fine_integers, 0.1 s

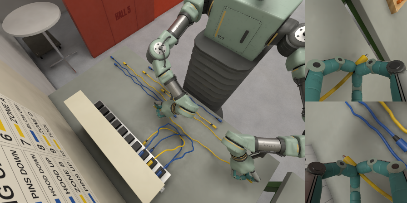R 495 -86 64, 14 -65 -74, -16 72 -67, 2, tips 0 -7 129, 10 3 133, -9 3 133. L 461 447 68, 5 67 -74, 5 74 67, 3, tips 0 7 129, 10 -4 133, -10 -4 133. Base. Camera 760 177 839, -31 -36 -88, -71 70 -3
49533,-8578,6413,-3150,28465,-10931,217,0,-660,12907,1022,348,13302,-933,320,13319,46149,44740,6841,994,29083,11135,284,0,675,12899,1023,-390,13314,-984,-382,13289,0,0,0

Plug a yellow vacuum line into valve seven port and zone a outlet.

49269,-8497,8477,-6234,27286,-10337,0,0,-396,12798,-19,-6,12572,143,-59,12579,46679,41901,10716,4659,27988,10568,0,0,587,12869,-19,-5,12571,-3,-39,12560,-20,-1,1
